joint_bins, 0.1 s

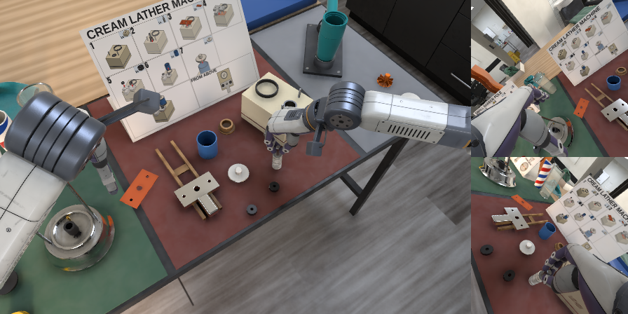R joints 65 63 -75 103 70 -49 12, 574 -268 83, 0 0 -100, 87 50 0, 3, tips 16 40 124, 24 59 125, 6 56 126, -10 40 62, -21 40 55. L joints 86 30 -63 99 56 -98 58, 604 103 309, 0 0 -100, -100 0 0, 96, tips 15 12 123, 21 -106 124, 4 -106 125, -13 -107 122, -28 -104 102. Torso joints 679. Camera 227 82 794, 45 -29 -84, -54 -84 0

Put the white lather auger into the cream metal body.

132 129 131 131 131 122 129 0 128 128 128 128 128 128 128 128 128 128 128 127 128 128 128 128 128 128 128 128 128 128 255 128 128 128 128 128 128 128 128 128 128 128 128 128 128 128 128
